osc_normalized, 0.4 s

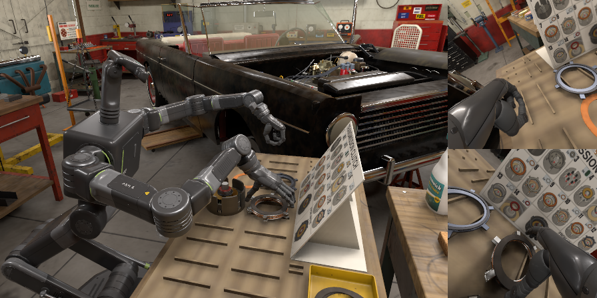R 622 -85 49, 1 -2 -100, 100 -6 1, 96, tips 15 -25 116, 21 119 116, 4 120 118, -12 120 113, -28 117 93. L 649 279 94, -4 -24 -97, -99 16 0, 0, tips 17 -41 106, 20 -50 107, 7 -44 68, -10 -42 60, -22 -41 54. Base. Camera 589 -1014 642, -11 91 -40, 99 11 -3

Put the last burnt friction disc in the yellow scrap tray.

[-0.007, 0.000, -0.048, 0.000, 0.000, 0.000, -1.00, 0.000, 0.000, 0.000, 0.000, 0.000, 0.000, 0.000, 0.000, 0.000, 0.000, 0.000, 0.000, 0.000, 0.000, 0.000, 0.000, 0.000, 0.000, 0.000, 0.000, 0.000, 1.00, 0.000, 0.000, 0.000, 0.000, 0.000, 0.000, 0.000, 0.000, 0.000, 0.000, 0.000, 0.000, 0.000, 0.000, 0.000, 0.000, 0.000, 0.000]
